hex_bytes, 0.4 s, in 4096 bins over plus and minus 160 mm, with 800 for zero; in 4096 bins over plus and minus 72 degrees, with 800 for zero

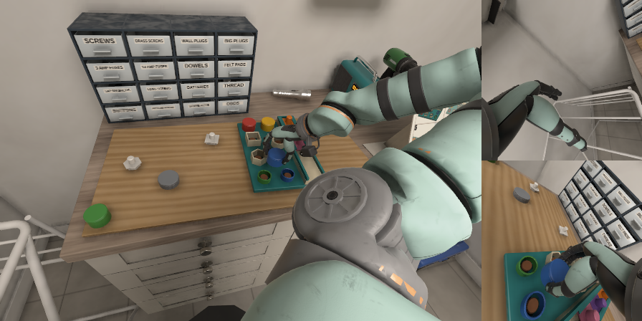R 127 404 420, -1 100 0, -73 0 69, 40, tips 13 13 104, 20 66 105, 5 66 105. L -470 121 32, 0 100 0, 78 0 -62, 81, tips 13 10 103, 18 -89 104, 3 -90 105. Base. Head -52 42. Camera 491, 5 71 70, 100 -7 0

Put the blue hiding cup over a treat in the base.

7AA6368BF8007F47DDAFA8008008008008008008008008007F77F6808800800800000800800800800800800800800800800800800800800
